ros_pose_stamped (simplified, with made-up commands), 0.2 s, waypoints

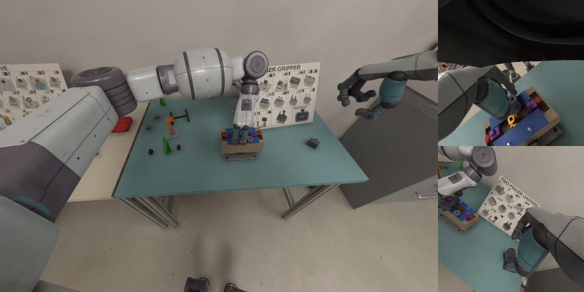R 615 -298 299, 0 0 -100, 90 43 0, 13, tips 24 34 133, 26 82 135, 9 54 93. L 606 9 128, -3 0 -100, 100 9 -3, 13, tips 30 -40 153, 35 -78 156, 7 -67 151. Base. Head 11 51. Camera 203 13 561, 62 12 -77, 18 -98 0
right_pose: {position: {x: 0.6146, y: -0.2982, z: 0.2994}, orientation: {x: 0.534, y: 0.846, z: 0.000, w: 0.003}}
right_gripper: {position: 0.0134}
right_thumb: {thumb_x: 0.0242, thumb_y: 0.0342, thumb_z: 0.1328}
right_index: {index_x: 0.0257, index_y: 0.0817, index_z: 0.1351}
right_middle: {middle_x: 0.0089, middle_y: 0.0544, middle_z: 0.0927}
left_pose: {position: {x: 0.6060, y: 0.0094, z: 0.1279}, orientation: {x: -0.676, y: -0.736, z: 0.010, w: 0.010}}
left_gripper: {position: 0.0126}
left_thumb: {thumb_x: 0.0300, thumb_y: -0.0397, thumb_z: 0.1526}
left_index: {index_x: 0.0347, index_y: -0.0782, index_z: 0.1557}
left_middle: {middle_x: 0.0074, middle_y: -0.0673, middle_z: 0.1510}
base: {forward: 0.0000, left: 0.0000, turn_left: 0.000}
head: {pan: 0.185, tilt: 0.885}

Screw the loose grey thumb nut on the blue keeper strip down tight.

right_pose: {position: {x: 0.6141, y: -0.2975, z: 0.2998}, orientation: {x: 0.534, y: 0.846, z: 0.000, w: 0.003}}
right_gripper: {position: 0.0139}
right_thumb: {thumb_x: 0.0243, thumb_y: 0.0342, thumb_z: 0.1328}
right_index: {index_x: 0.0252, index_y: 0.0824, index_z: 0.1355}
right_middle: {middle_x: 0.0089, middle_y: 0.0544, middle_z: 0.0928}
left_pose: {position: {x: 0.6049, y: 0.0132, z: 0.1279}, orientation: {x: -0.680, y: -0.733, z: 0.007, w: 0.012}}
left_gripper: {position: 0.0000}
left_thumb: {thumb_x: 0.0260, thumb_y: -0.0468, thumb_z: 0.1506}
left_index: {index_x: 0.0337, index_y: -0.0722, index_z: 0.1537}
left_middle: {middle_x: 0.0080, middle_y: -0.0666, middle_z: 0.1505}
